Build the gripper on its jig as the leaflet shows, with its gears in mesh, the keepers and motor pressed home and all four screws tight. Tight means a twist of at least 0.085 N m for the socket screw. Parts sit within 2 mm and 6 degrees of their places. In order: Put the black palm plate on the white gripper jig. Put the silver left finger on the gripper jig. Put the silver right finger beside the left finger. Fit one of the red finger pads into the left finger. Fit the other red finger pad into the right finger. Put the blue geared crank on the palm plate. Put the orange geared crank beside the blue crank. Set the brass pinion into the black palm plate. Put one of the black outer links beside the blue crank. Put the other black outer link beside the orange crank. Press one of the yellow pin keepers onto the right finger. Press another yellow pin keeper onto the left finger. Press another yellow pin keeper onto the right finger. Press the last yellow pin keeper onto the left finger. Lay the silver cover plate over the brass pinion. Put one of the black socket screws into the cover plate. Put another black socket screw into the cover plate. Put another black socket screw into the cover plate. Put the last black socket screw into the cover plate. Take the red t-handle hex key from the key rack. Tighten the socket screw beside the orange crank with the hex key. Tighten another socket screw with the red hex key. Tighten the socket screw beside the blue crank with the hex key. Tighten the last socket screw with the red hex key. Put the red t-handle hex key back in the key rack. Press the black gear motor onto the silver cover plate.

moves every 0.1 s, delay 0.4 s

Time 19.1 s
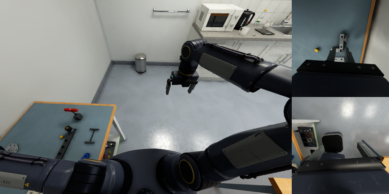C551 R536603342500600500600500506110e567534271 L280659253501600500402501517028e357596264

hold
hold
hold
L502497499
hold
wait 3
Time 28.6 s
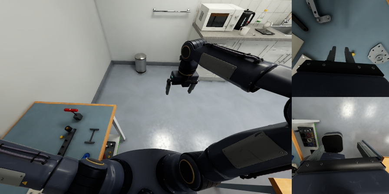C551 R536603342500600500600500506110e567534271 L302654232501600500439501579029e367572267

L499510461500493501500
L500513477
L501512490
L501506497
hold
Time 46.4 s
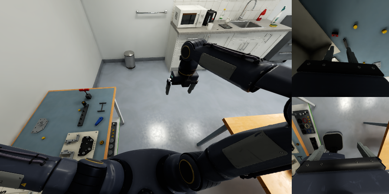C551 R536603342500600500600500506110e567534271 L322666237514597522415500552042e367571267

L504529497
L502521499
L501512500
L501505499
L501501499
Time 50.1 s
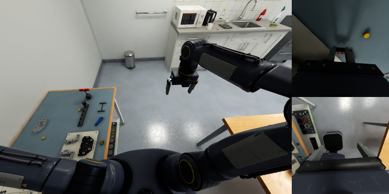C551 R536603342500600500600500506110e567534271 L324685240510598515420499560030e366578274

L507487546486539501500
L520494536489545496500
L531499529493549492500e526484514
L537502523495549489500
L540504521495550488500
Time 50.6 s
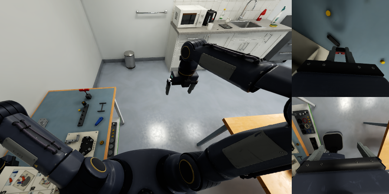C551 R536603342500600500600500506110e567534270 L319676267497599483459514590030e382570297

L539503521495549488500
L537503520496547488500
L536504519496545488500
L532503516496540490500
L527503514496533491500
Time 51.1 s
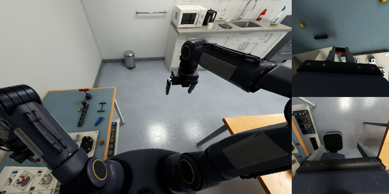C551 R536603342500600500600500506110e567534270 L337676282493597475550525583030e394560300

L522504511497527492500
L516506508498520494500
L510508505499512497500
L505509502500505499500
L502507500500502499500
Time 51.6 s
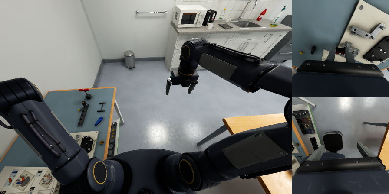C551 R536603342500600500600500506110e567534270 L354678291492596473596514523030e400555300

hold
hold
hold
hold
hold
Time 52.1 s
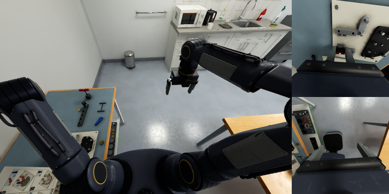C551 R536603342500600500600500506110e567534270 L358682293492596473599510507030e399557301

hold
hold
hold
hold
L500499498
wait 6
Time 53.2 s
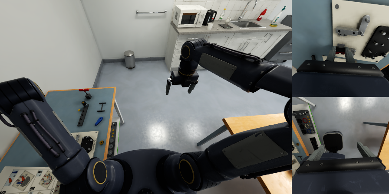C551 R536603342500600500600500506110e567534270 L357682293492596473599510507030e399557301

L501502500
L501503500
L501503500
L501502499
L501501498
L500501497
L499501497
L498501498
L498501500
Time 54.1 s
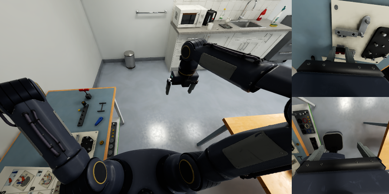C551 R536603342500600500600500506110e567534270 L358683293492596473599510507030e398558302

hold
hold
hold
L499501499500501497500
L500502499501501494500
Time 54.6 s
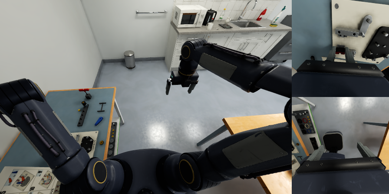C551 R536603342500600500600500506110e567534270 L357684293493596472599509507030e397559302

L500503499501500494500
L501504500501500495500
L501506500
L501506499
L501503499
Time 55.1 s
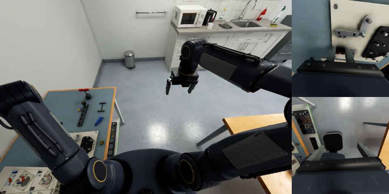C551 R536603342500600500600500506110e567534270 L357685293500596473600502507030e394560300

hold
hold
L501500499500500500510
L501500499500500500509
hold
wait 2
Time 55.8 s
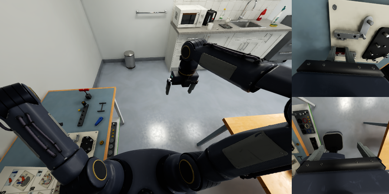C551 R536603342500600500600500506110e567534270 L357688293502596473600500506030e392562300

L500499499
hold
hold
hold
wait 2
L501491499
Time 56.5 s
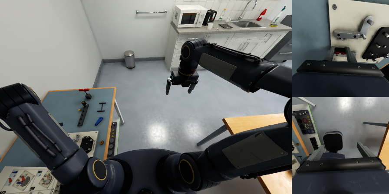C551 R536603342500600500600500506110e567534270 L357688293502596473600500506039e392562300

L501483500
L503478502
L505478504
L506484505
L505491505e509495503
L503496503e506499504
Le501500502
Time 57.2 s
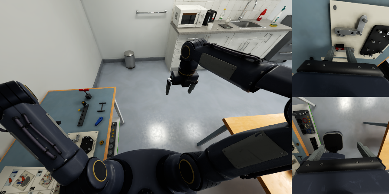C551 R536603342500600500600500506110e567534270 L358679294502596473600500506039e396556297

L501499499
hold
B500499500
B500492503
B501480509
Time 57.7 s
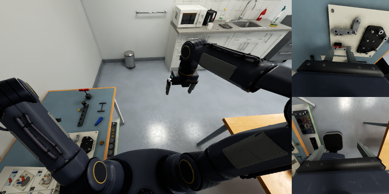C551 R536603342500600500600500506110e567534270 L360677295502596473600500506039e398555297

B501466516
B502454520
B502446523
B503441526
B503442526
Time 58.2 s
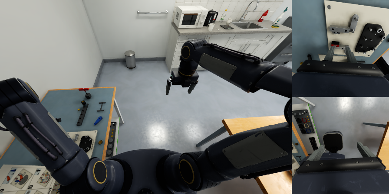C551 R537603342500600500600500506110e568534270 L361678295502596473600500506039e400554297

B503445524
B502452521
B501464516
B501477511
B500491504
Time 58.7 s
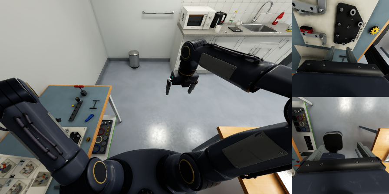C551 R536603342500600500600500506110e564534269 L360677295502596473600500506039e395555298

hold
hold
hold
hold
L502499494501493502506
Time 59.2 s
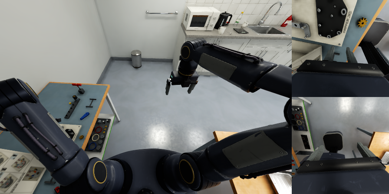C551 R536603342500600500600500506110e567534270 L359677295502596473600500506039e398555297

L503499487502484504500
L504499478502474507500
L505499471503464509500
L507499465504457510500
L508498461505452511500
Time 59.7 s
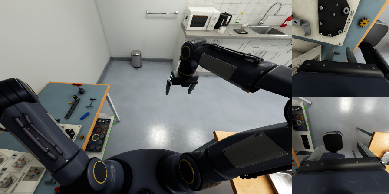C551 R536603342500600500600500506110e567534270 L360677293502597475598503518039e398554296

L508498460505449510500
L508499460505449508500
L507499460505449507500
L507499461504450507500
L508498461504450505500e491497480
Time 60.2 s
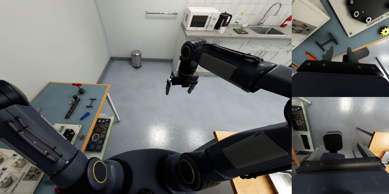C551 R536603342500600500600500506110e567534270 L363677274501599484552513584045e397549289

L508499463505452504500e490499479
L507501466505456503500e488502480
L506505470504463502500
L504511478503472501500
L503517484502480501500
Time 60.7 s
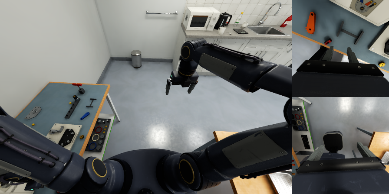C551 R536603342500600500600500506110e567534271 L366677255501600493468507594045e393547279

L502517491501489500500
L501513496501496500500
L501507499
L501502499500500500500
hold
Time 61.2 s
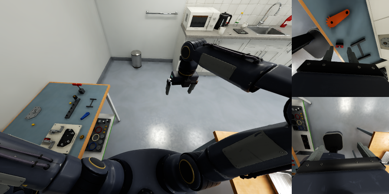C551 R536603342500600500600500506110e567534271 L368683243500600500421500562045e383553270

hold
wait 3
L500506499
L500514498
L500515498
L501512499
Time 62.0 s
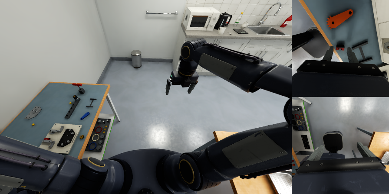C551 R536603342500600500600500506110e567534271 L368686242500600500421500561045e381555270

L501506499
hold
hold
L501499500500500500460
L501499500500500500460
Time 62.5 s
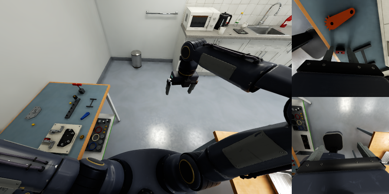C551 R536603342500600500600500506110e567534271 L368692242500600500421500561045e376560268

L500500500500500500460
L500500499500500500460
hold
hold
hold
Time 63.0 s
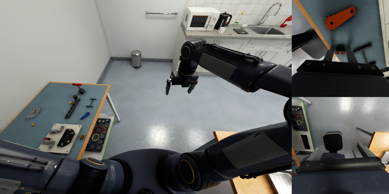C551 R536603342500600500600500506110e567534271 L368692242500600500421500561030e375560268

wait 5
L498491505500498501500
L493483514500497501500
L484482530500494500500
L477484543500490500500
L472484553500488500500
L471484555500487500500
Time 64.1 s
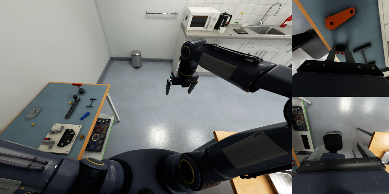C551 R536603342500600500600500506110e567534271 L367689244500600500420500559030e379557271

L469484556501487501500e523508545
L468485555501487501500e520512540
L467489555501488501500
L466493553500489502500
L463497553501489503500
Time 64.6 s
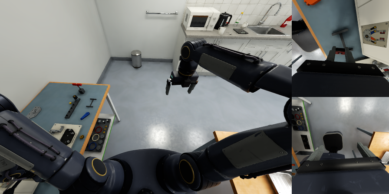C551 R536603342500600500600500506110e567534271 L354681269500600499410500543030e392557294

L461500551501489504500
L462503548502490504500
L464505544502491504500
L469507537502493504500
L477508527501494503500
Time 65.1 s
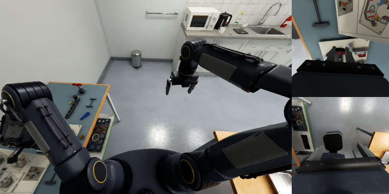C551 R536603342500600500600500506110e567534270 L335676299497600500403497523030e396569310

L487509515501496502500
L493510506
L498506501
hold
hold
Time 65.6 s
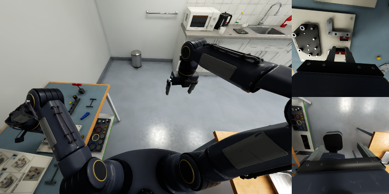C551 R536603342500600500600500506110e567534270 L320680320491600500401491509030e393583316

hold
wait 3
L501502499
L501504499500501501500
L501503499
L501501500
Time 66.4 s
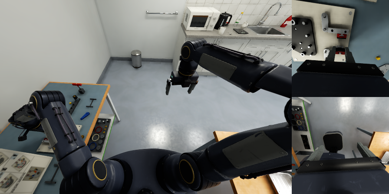C551 R536603342500600500600500506110e567534270 L319683321491600501401491508030e392585316

L501501500
L500501501
L499501500
L498501500
L498502499
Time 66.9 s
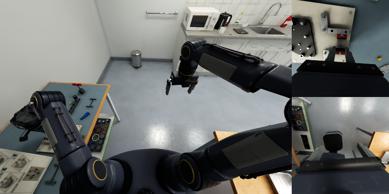C551 R536603342500600500600500506110e567534270 L319684321490599501401490509030e392585316

hold
hold
L499500499500500497500
L500501499500500493500
L501503498500500494500
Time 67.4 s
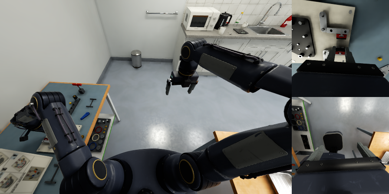C551 R536603342500600500600500506110e567534270 L318685321491600501401491509030e391586316

L501504498500500496500
L501505499e496510501
L501506499
hold
L501500499
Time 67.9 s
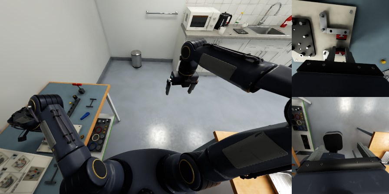C551 R536603342500600500600500506110e567534270 L318687321499600500400499509030e387590314

hold
hold
L501500499500500500510
L501500499500500500508
hold
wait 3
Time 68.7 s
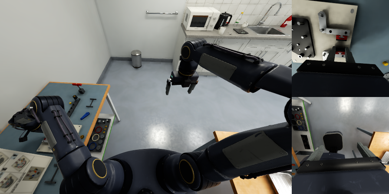C551 R536603342500600500600500506110e567534270 L318688321500600500400500509030e387591315

hold
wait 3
L501490499
L502482500
L510477507500503500500
L520478515500506500500
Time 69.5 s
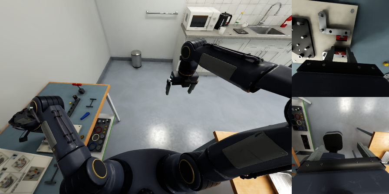C551 R536603342500600500600500506110e567534270 L319688321500600500400500509038e387592315

L532485524500511500500
L541493531500514500500
L545497535500515500500
L544499535500516500500e533492515
L546500536500516500500
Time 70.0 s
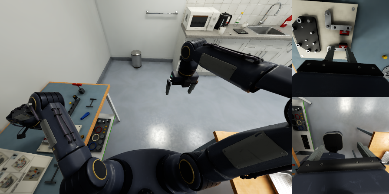C551 R536603342500600500600500506110e567534270 L324679325500600500401500516038e395582317

L545500535499515500500
L541502532499514500500
L535507527500513500500
L527513520500509499500
L518516513500506499500
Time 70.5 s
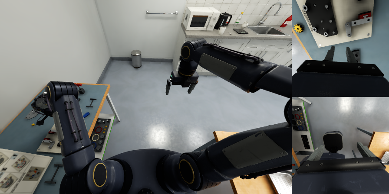C551 R536603342500600500600500506110e567534270 L348679344500600500410500543038e413577324

L509515507
L504512503501502500500
L501506500
hold
hold
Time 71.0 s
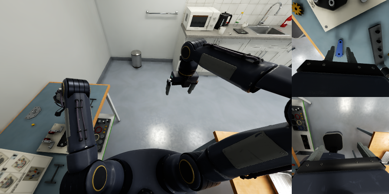C551 R536603341500600500600500506110e567534270 L363685356500600499419500559038e419580327

L501499499
hold
hold
L500499499
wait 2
L500505499
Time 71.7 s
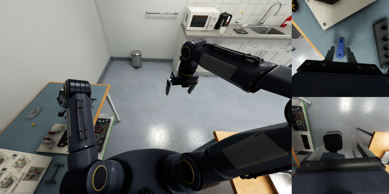C551 R536603341500600500600500506110e567534270 L364688356500600500420500560038e419581327

L500511499
L500512499
L500509499
hold
L500501499
L500499499500500500463
hold
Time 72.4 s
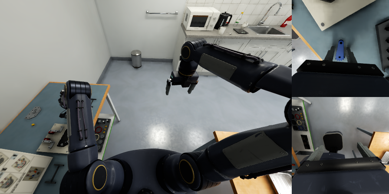C551 R536603341500600500600500506110e567534270 L364692356500600500420500560038e418584328

hold
hold
hold
hold
hold
hold
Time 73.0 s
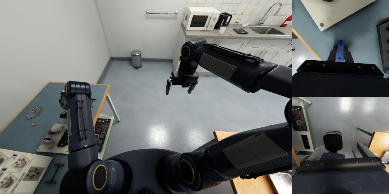C551 R536603341500600500600500506110e567534270 L364693356500600500420500560023e417584328

L499489497
L497478493500502500500
L490473479500508500500e497479490
L481474464500513500500e489476484
L475481452500516500500
L472487446500518500500
L471491444500519500500
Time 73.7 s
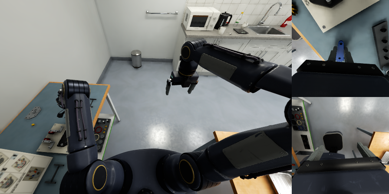C551 R536603341500600500600500506110e567534270 L361685352500600500423500564023e417578326

L472492447500519500500
L473492449499518500500
L476494454499516499500
L480500462500514500500
L485507472500510500500
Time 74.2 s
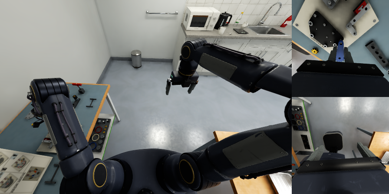C551 R536603342500600500600500506110e567534270 L346678325500600500449500586023e403567312

L492511484500506500500
L498511493
L500506497
hold
L501499500
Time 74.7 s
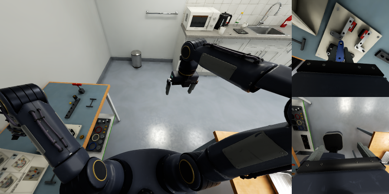C551 R536603342500600500600500506110e567534270 L336680308501600500469500595023e392566304

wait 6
L500501499
L500504499e499504503
L500504499e499505504
L500503499e499503502
L501505499e498504501
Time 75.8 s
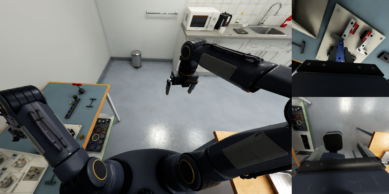C551 R536603342500600500600500506110e567534270 L336682307501600500469500595023e390568304

L501508499e497506502
L500510499e497507502
L500507499e497506502
L501503499
hold
